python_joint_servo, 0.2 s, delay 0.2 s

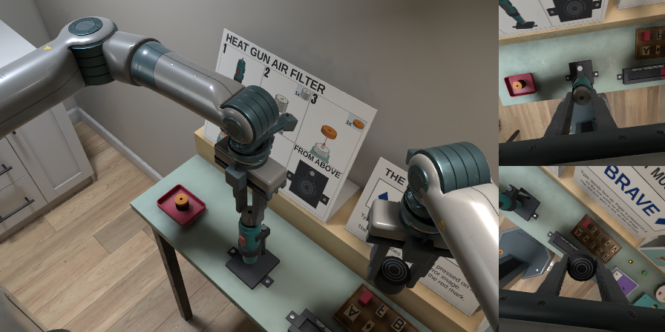R joints 99 68 -90 116 -84 96 -154, 510 -403 284, 0 0 -100, 37 -93 0, 51. L joints 90 1 -87 96 90 -92 86, 510 -123 233, 0 0 -100, -15 -99 0, 33. Torso joints 763. Camera 125 -387 923, 53 37 -76, 57 -82 0
right.servo_j([1.732, 1.195, -1.579, 2.023, -1.463, 1.671, -2.686])
right.gripper.move(0.051)
left.servo_j([1.570, 0.026, -1.526, 1.677, 1.569, -1.612, 1.502])
left.gripper.move(0.033)
torso.move(0.763)

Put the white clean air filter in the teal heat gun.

right.servo_j([1.732, 1.194, -1.579, 2.021, -1.463, 1.671, -2.687])
right.gripper.move(0.041)
left.servo_j([1.564, 0.028, -1.530, 1.679, 1.562, -1.608, 1.501])
left.gripper.move(0.025)
